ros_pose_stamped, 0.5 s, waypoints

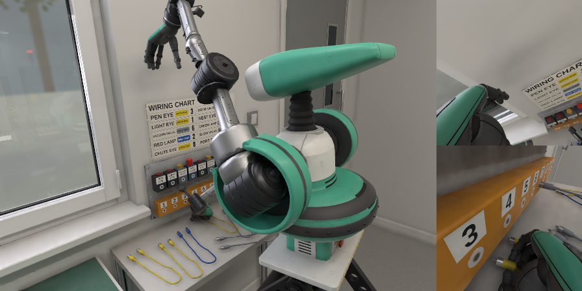R 584 -177 -3, 53 -1 -85, 0 -100 1, 5, tips 18 33 106, 18 62 108, 6 43 74, -10 40 66, -21 39 59. L 515 -20 690, 3 0 -100, -100 0 -3, 96, tips 15 12 123, 21 -106 124, 4 -106 125, -13 -107 122, -28 -104 102. Base. Camera -227 649 666, 60 -75 -27, -79 -61 -5
right_pose: {position: {x: 0.5841, y: -0.1768, z: -0.0029}, orientation: {x: 0.961, y: 0.000, z: 0.276, w: 0.004}}
right_gripper: {position: 0.0054}
right_thumb: {thumb_x: 0.0178, thumb_y: 0.0326, thumb_z: 0.1063}
right_index: {index_x: 0.0183, index_y: 0.0625, index_z: 0.1081}
right_middle: {middle_x: 0.0057, middle_y: 0.0434, middle_z: 0.0741}
right_ring: {ring_x: -0.0103, ring_y: 0.0400, ring_z: 0.0659}
right_little: {little_x: -0.0214, little_y: 0.0393, little_z: 0.0592}
left_pose: {position: {x: 0.5146, y: -0.0197, z: 0.6902}, orientation: {x: -0.706, y: 0.708, z: -0.012, w: 0.011}}
left_gripper: {position: 0.0960}
left_thumb: {thumb_x: 0.0150, thumb_y: 0.0120, thumb_z: 0.1231}
left_index: {index_x: 0.0211, index_y: -0.1056, index_z: 0.1242}
left_middle: {middle_x: 0.0040, middle_y: -0.1062, middle_z: 0.1253}
left_ring: {ring_x: -0.0126, ring_y: -0.1069, ring_z: 0.1215}
left_little: {little_x: -0.0282, little_y: -0.1044, little_z: 0.1022}
base: {forward: 0.0000, left: 0.0000, turn_left: 0.000}

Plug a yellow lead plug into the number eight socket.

right_pose: {position: {x: 0.5841, y: -0.1786, z: -0.0033}, orientation: {x: 0.961, y: 0.000, z: 0.276, w: 0.004}}
right_gripper: {position: 0.0030}
right_thumb: {thumb_x: 0.0178, thumb_y: 0.0367, thumb_z: 0.1064}
right_index: {index_x: 0.0177, index_y: 0.0645, index_z: 0.1072}
right_middle: {middle_x: 0.0057, middle_y: 0.0436, middle_z: 0.0748}
right_ring: {ring_x: -0.0103, ring_y: 0.0399, ring_z: 0.0659}
right_little: {little_x: -0.0213, little_y: 0.0390, little_z: 0.0595}
left_pose: {position: {x: 0.5146, y: -0.0198, z: 0.6902}, orientation: {x: -0.706, y: 0.708, z: -0.012, w: 0.011}}
base: {forward: 0.0001, left: 0.0000, turn_left: 0.000}
